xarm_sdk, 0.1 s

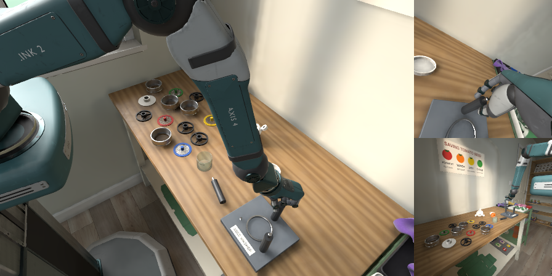R 588 -226 103, 0 0 -100, 91 -42 0, 1, tips 3 35 124, 27 58 126, 6 44 70. Camera 259 -436 718, 30 62 -72, 90 -43 0
arm.set_servo_cartesian([588.2, -226.1, 103.0, -179.9, -0.1, 65.2])
arm.set_gripper_position(13)
arm.move_thumb(3.1, 34.6, 124.4)
arm.move_index(26.7, 58.1, 126.0)
arm.move_middle(6.5, 44.0, 69.9)

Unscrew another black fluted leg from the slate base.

arm.set_servo_cartesian([588.2, -226.3, 102.2, -179.9, -0.1, 65.2])
arm.set_gripper_position(50)
arm.move_thumb(1.6, 31.1, 124.3)
arm.move_index(29.2, 61.1, 126.0)
arm.move_middle(6.4, 44.0, 69.1)
